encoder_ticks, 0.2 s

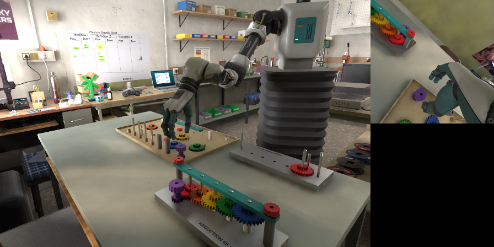R joints 36 24 63 5 -67 24, 592 -491 918, 0 0 -100, 84 -55 0, 54, tips 15 12 124, 24 81 125, 6 81 125, -10 40 66, -21 39 59. Torso joints 405. Base. Camera 1259 -332 1160, -93 -19 -30, -20 98 -3
2463,2324,2767,2107,1290,2319,54,15,12,124,24,81,125,6,81,125,-10,40,66,-21,39,59,405,0,0,2048

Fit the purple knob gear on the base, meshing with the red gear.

2459,2322,2762,2106,1298,2320,47,15,15,124,23,78,125,6,78,125,-10,41,65,-21,39,59,405,0,0,2048
